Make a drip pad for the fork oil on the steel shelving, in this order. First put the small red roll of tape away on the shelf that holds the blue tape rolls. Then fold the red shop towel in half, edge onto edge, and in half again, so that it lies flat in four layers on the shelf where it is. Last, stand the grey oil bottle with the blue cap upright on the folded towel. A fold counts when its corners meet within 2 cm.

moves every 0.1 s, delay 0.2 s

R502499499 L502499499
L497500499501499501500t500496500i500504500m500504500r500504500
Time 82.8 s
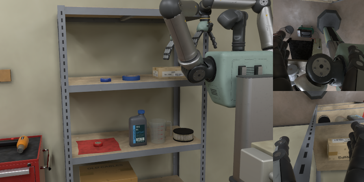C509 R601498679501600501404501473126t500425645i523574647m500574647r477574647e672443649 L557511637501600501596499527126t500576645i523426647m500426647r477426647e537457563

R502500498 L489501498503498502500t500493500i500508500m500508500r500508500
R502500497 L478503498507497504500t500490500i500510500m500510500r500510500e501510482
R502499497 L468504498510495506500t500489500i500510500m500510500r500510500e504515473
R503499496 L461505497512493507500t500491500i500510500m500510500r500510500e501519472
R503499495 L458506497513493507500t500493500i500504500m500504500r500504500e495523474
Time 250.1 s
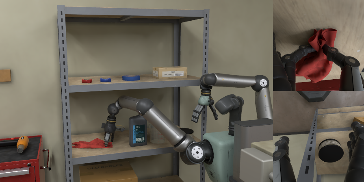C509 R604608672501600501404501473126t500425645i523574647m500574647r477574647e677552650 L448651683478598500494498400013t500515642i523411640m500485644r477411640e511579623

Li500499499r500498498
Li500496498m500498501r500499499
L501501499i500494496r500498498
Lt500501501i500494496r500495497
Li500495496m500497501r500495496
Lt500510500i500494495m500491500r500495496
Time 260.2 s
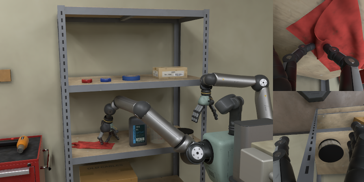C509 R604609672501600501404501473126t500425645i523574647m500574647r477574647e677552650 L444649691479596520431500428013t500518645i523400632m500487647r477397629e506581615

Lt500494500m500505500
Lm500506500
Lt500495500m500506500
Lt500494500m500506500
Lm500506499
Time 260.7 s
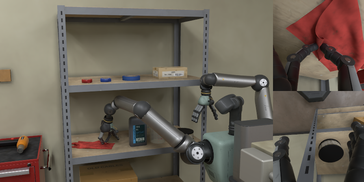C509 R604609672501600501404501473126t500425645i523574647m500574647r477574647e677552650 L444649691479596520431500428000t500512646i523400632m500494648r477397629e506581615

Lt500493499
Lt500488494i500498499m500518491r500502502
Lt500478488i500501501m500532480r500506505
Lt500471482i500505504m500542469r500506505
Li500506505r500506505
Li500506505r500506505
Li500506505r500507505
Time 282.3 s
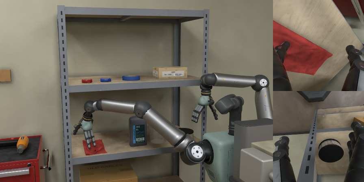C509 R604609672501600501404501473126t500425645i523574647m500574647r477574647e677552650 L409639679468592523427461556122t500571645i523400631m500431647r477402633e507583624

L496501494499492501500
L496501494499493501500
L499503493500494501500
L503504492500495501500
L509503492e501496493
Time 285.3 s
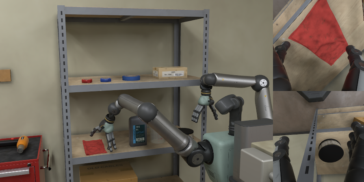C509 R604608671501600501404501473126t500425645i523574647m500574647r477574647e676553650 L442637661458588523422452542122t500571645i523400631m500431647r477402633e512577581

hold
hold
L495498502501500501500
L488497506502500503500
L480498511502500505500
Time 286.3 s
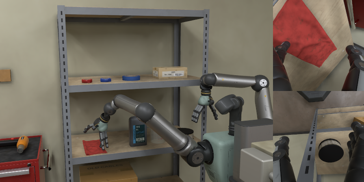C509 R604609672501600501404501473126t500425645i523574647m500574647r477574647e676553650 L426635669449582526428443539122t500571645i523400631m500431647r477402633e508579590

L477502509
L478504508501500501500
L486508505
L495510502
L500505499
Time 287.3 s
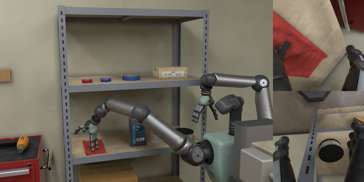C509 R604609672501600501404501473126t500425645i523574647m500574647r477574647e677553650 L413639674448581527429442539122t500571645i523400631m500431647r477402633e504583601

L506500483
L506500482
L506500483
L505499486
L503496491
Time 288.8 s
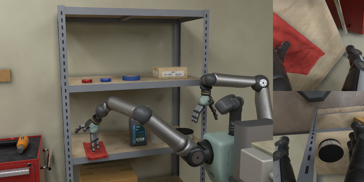C509 R604609672501600501404501473126t500425645i523574647m500574647r477574647e676553650 L417635664447580528429440537121t500570645i523400631m500431647r477402633e506582588

L511496493511491495500t500490500m500510500
L513496493512490495500t500491500i500497497m500510500
L514497493513490495500t500493500m500511500
L513496493513489495500t500494500m500511500
L513496492513489495500t500494500m500511500
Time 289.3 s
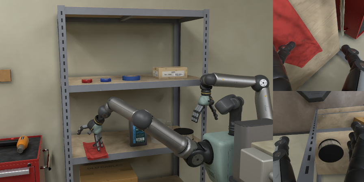C509 R604609672501600501404501473126t500425645i523574647m500574647r477574647e676553650 L422634661448578535420441512095t500558645i523401632m500446647r477402633e505587577

L514496492513490495500t500493500m500511500
L513497492512489494500t500492500m500511500
L511497492512490493500t500492500m500512500
L509498492512490492500t500491500m500512500
L507498491512490490500t500491500m500505500
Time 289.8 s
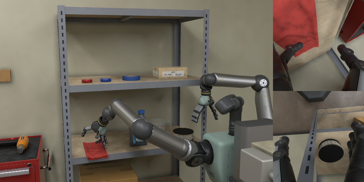C509 R604608672501600501404501473126t500425645i523574647m500574647r477574647e676553650 L428633657448574543415451481069t500549646i523401632m500462647r477402633e505595565

L506498492511491490500t500491500m500505500
L506499492511491490500t500492500m500504500
L506499492511491490500t500491500
L506499492511491490500t500490499
L506498492511490490500t500493498i500497498m500511497r500497497
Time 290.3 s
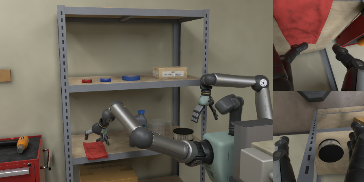C509 R604609672501600501404501473126t500425645i523574647m500574647r477574647e676553650 L431633653453573551414475457049t500538646i523401632m500471647r477402633e505602558

L505498493511490490500t500499500i500496497m500501500r500496496
L505499493511491490500t500498500m500498500
L506499492511491490500t500498500
L506499492511491490500
L506499492511491490500i500498498
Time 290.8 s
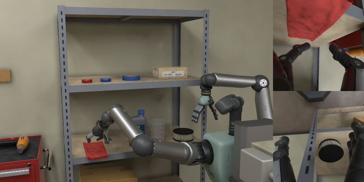C509 R604609672501600501404501473126t500425645i523574647m500574647r477574647e676553650 L434633649457569558421503439041t500531645i523399631m500473646r477402633e505610552

L506499492511491491500t500499500
L506499492511491490500
L506499492511491490500
L505500492511491489500
L504500493510492488500
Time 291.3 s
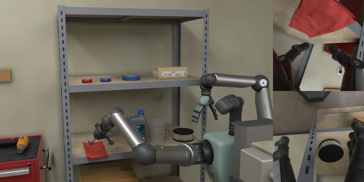C509 R604609672501600501404501473126t500425645i523574647m500574647r477574647e676553650 L437633645459564565436531429040t500530645i523399631m500472646r477402633e508617545

L504502494509492487500
L503503495508493487500
L502503495508494486500
L502503495508494486500
L502504495508493486500
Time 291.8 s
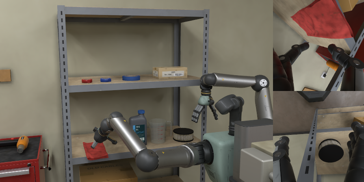C509 R604609672501600501404501473126t500425645i523574647m500574647r477574647e676553650 L438635643464562570456555429040t500530645i523399631m500472646r477402633e509622543

L502503495509493485500
L502503495508494486500
L502504495508494486500
L502504495508493486500
L502504495508493486500
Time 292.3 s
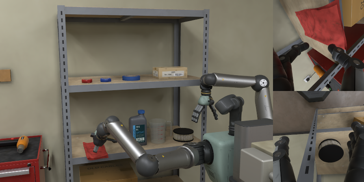C509 R604609672501600501404501473126t500425645i523574647m500574647r477574647e676553650 L438638640472559576485576436040t500530645i523399631m500472646r477402633e509628541

L502505495508494486500
L502509496508494487500e501518498
L501519499506496490500
L500528502504498494500
L500528503
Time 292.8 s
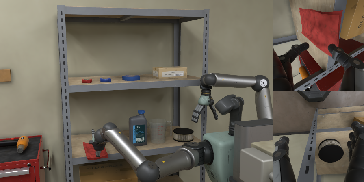C509 R604609672501600501404501473126t500425645i523574647m500574647r477574647e676553650 L439642639477554581510584447040t500530645i523399631m500472646r477402633e510634540

L501521503
L502511502500500500500
hold
L501499499
hold
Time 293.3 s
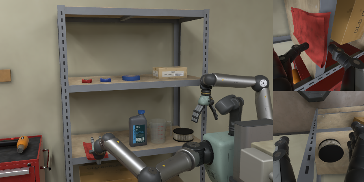C509 R604608672501600501404501473126t500425645i523574647m500574647r477574647e676553649 L439654640478553582514585449040t500530645i523399631m500472646r477402633e511640538

L501499500
L499503506
L498506511
L498503512
L498497511
L499490506
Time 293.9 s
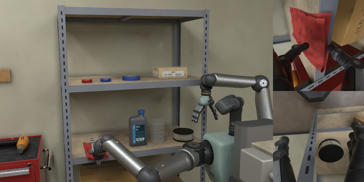C509 R604609672501600501404501473126t500425645i523574647m500574647r477574647e676553649 L438656643478553582514585449040t500530645i523399631m500472646r477402633e510640540

L501486501
L502485498
L502487497
L502491498
hold
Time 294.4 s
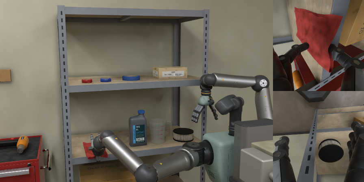C509 R604609672501600501404501473126t500425645i523574647m500574647r477574647e676553649 L437650645478553582514585449040t500530645i523399631m500472646r477402633e508638542

L501499499
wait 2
Lt500499500i500498498m500501500
Lt500495500m500505500
hold
Lm500504500
Lt500496500m500504500
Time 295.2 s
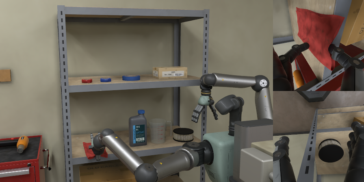C509 R604609672501600501404501473126t500425645i523574647m500574647r477574647e676553649 L437649645478553582514585449038t500529645i523399631m500473646r477402633e508638542

Lt500496500m500504500
Lt500496500m500504500
Lt500496500m500504500
Lt500496500m500504500
Lt500501500m500504500
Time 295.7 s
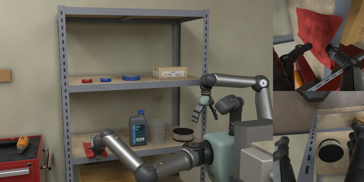C509 R604609672501600501404501473126t500425645i523574647m500574647r477574647e676553649 L437649645478553582514585449024t500522645i523400631m500480646r477402633e508638542

Lm500504500
Lm500504500
Lm500504500
Lm500504500
Lm500505500
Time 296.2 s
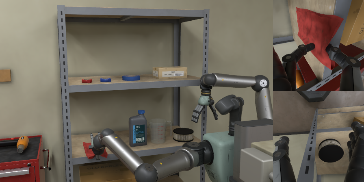C509 R604609672501600501404501473126t500425645i523574647m500574647r477574647e676553649 L437649645478553582514585449019t500523645i523400631m500486646r477402633e508638542

Lm500505500
Lm500505500
Lm500505500
Lm500505500
Lm500505500
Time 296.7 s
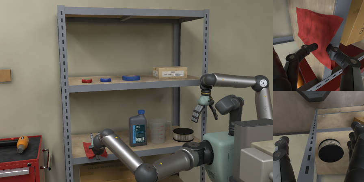C509 R604609672501600501404501473126t500425645i523574647m500574647r477574647e676553649 L437649645478553582514585449013t500523645i523400631m500492647r477402633e508638542

Lm500505500
Lt500493498i500499499m500509495r500496496
Lt500499500i500498498m500501500r500495496
Lt500498500m500503499
Lt500496499i500499499m500505498r500497497
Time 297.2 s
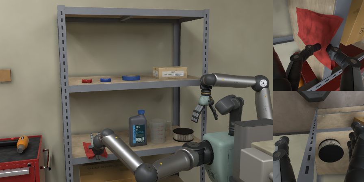C509 R604609672501600501404501473126t500425645i523574647m500574647r477574647e676553649 L437649645478553582514585449002t500521644i523400632m500502644r477402633e508638542

Lt500495498i500500499m500508496r500500499
Lt500494498i500501500m500508496r500502501
Lt500494498m500509496
Lt500493498i500499499m500510495r500499499
L501497500t500492497m500511494
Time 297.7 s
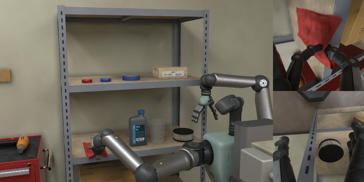C509 R604609672501600501404501473126t500425645i523574647m500574647r477574647e676553649 L437649645478553582514585449000t500520644i523404635m500503645r477404635e508638542

L500491502499500501500t500491497i500498498m500512493r500498498
L500485505498500501500t500490497i500498499m500514493
L499478510497500502500t500489496m500515491r500498498
L497475515495501503500t500488496i500498498m500516491r500497498
L495475519494502504500t500487496m500517490
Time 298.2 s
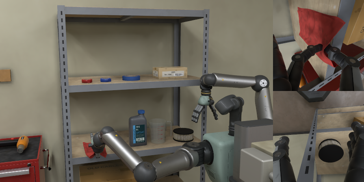C509 R604608672501600501404501473126t500425645i523574647m500574647r477574647e676553649 L437646646478554581513584448000t500520644i523407637m500503645r477408637e506636544

L495478522493501504500t500486495i500502501m500518489r500497498e483478527
L495481524493501505500t500485495i500505503m500519488r500499499e487472526
L495484524493502505500t500484494i500506504m500520487e487478528
L496488522494502505500i500507504m500521486r500501500e486487530
L495493521494501505500t500483493i500505503m500523485r500503502e487494529
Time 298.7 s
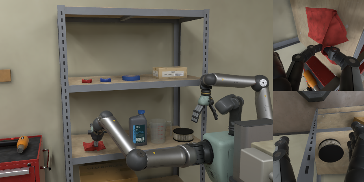C509 R604609672501600501404501473126t500425645i523574647m500574647r477574647e677552650 L433633658475562574505577437000t500520645i523408637m500503645r477406636e496622560

L495495519494501504500t500482493i500504502m500523484r500505503e489492529
L496496517495501503500t500481492i500503502m500524483r500506504
L497496516495501504500t500480492m500525482r500505503
L497496516495501504500t500480491i500502502m500526481r500505503e505471510
L498496517496501503500t500479491i500503501m500527480r500504502e506469512
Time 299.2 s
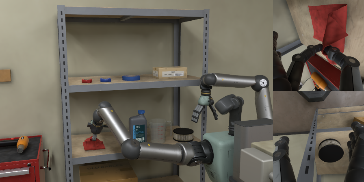C509 R604609672501600501404501473126t500425645i523574647m500574647r477574647e677553650 L430631669474568568499571429000t500520645i523415641m500503645r477411639e492618572

L497496517496501503500t500478490i500503501m500528479r500504502
L498498511497501502500t500477490m500529478r500504502
Lt500477489i500502501m500530477r500504502
L501498499t500476489m500531476
Lt500475488i500502501m500532475r500503501
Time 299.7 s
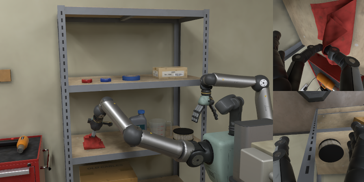C509 R604609672501600501404501473126t500425645i523574647m500574647r477574647e676553650 L428630677471572562494564423000t500520645i523419643m500503645r477417643e494604579

Li500502501r500503501
L502499500500500501500i500502501
hold
hold
L500504505498500500500
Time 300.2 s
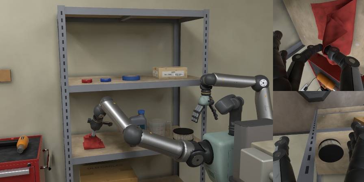C509 R604608672501600501404501473126t500425645i523574647m500574647r477574647e677553650 L428630677470572563493564423000t500520644i523421644m500503645r477422645e494604579

L498511511496501499500
L496518519493501499500
L495522524491501499500
L495522524489501499500
L495519520489501500500
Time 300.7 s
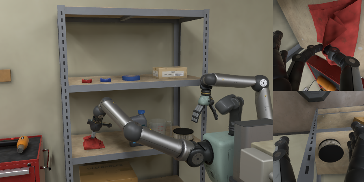C509 R604608671501600501404501473126t500425645i523574647m500574647r477574647e676553650 L427635682472576558493559420000t500520644i523422645m500503645r477422645e495600586

L496515518489501500500
L497513515489501499500
L498509512490501499500
L499506509493501500500
L500502504497501500500
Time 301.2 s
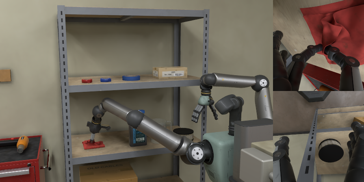C509 R604608672501600501404501473126t500425645i523574647m500574647r477574647e677553650 L424646694474588540492539408000t500520644i523422645m500504645r477422645e499591616

hold
hold
hold
hold
L502499501t500476488m500531476
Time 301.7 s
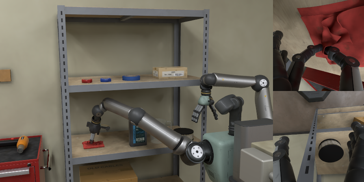C509 R604608671501600501404501473126t500425645i523574647m500574647r477574647e677553650 L423647696475590536491535407000t500520644i523422645m500504645r477422645e500591620

L502499501t500482492i500494497m500519485r500494497
L501498502t500495498i500486492m500494498r500483491
L501497503t500504500i500479487m500476502r500481488
L502497504t500507501m500474502r500485490
L502498505i500489491m500477503r500490492
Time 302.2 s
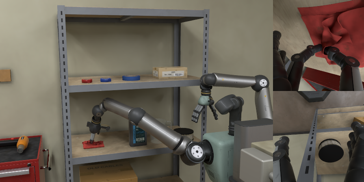C509 R604608672501600501404501473126t500425645i523574647m500574647r477574647e677553650 L423647697475590536491535407000t500518643i523413640m500499644r477411639e500591621

L502498504m500490501
L502498503t500502500m500498500
L501498503i500498498m500501500r500498498
L501498503i500498498
hold
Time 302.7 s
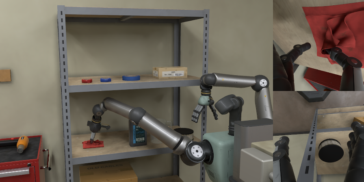C509 R604609672501600501404501473126t500425645i523574647m500574647r477574647e677553650 L424647700475590536491535407031t500525645i523401633m500476646r477399631e501591624

Lr500497497
Li500495495
hold
hold
hold
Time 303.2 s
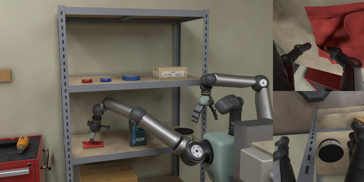C509 R604608672501600501404501473126t500425645i523574647m500574647r477574647e677553650 L424647701475590536491535407031t500525644i523403634m500477647r477399631e501592625

hold
L506498501
L511497502
L513497503
L514498503
L512499505
L511499507
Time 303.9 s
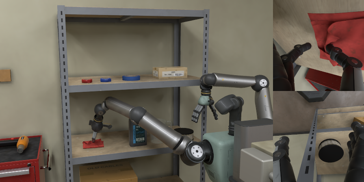C509 R604608672501600501404501473126t500425645i523574647m500574647r477574647e677553650 L427646702475590536491535407031t500525644i523402633m500477647r477399631e502590623

L510499509
L509499509
L509499509
L509498509
L509498510
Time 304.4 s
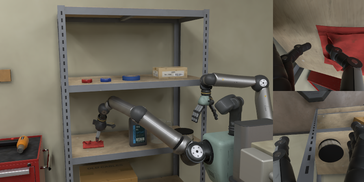C509 R604609672501600501404501473126t500425645i523574647m500574647r477574647e676553650 L432647706475590536491535407031t500525644i523402633m500477647r477399631e502589624

L509498511
L508497512
L508494512
L506489508
L503485503
